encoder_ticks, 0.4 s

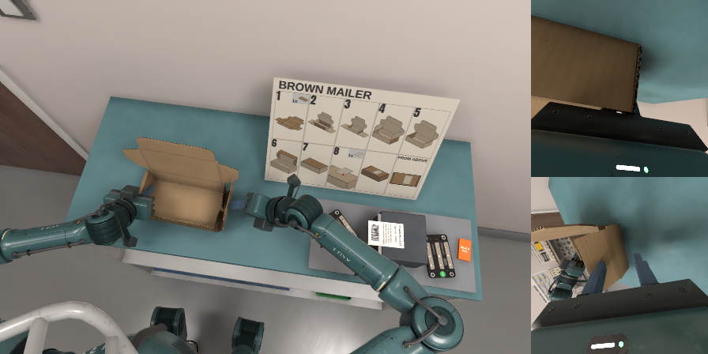R joints 83 57 -92 113 -75 43 -128, 450 -100 79, 17 69 -71, -4 -71 -70, 49. L joints 57 51 -76 126 24 -76 74, 486 172 26, 71 -4 -71, 5 100 0, 9. Torso joints 355. Base. Camera 194 -191 938, 38 5 -93, 14 -99 0
2997,2700,997,3333,1195,2536,590,49,2700,2634,1180,3483,2318,1179,2884,9,355,0,0,2048

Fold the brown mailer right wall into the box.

3028,2577,949,3316,1088,2498,743,51,2697,2635,1180,3483,2314,1182,2888,4,355,0,0,2048
